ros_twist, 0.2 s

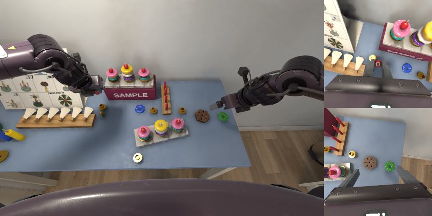R 457 -282 154, 41 10 -90, 22 -97 0, 110. L 545 277 162, 42 6 -90, 15 -99 0, 20. Base. Head -2 56. Camera 126 -2 637, 56 -2 -83, -4 -100 0

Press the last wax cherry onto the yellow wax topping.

right_twist: {linear: {x: 0.000, y: 0.000, z: 0.000}, angular: {x: 0.00, y: 0.00, z: 0.00}}
right_gripper: {position: 0.110}
left_twist: {linear: {x: -0.127, y: -0.148, z: 0.024}, angular: {x: 0.00, y: 0.02, z: 0.05}}
left_gripper: {position: 0.012}
cmd_vel: {linear: {x: 0.000, y: 0.000}, angular: {z: 0.00}}
head: {pan: 0.00, tilt: 0.00}
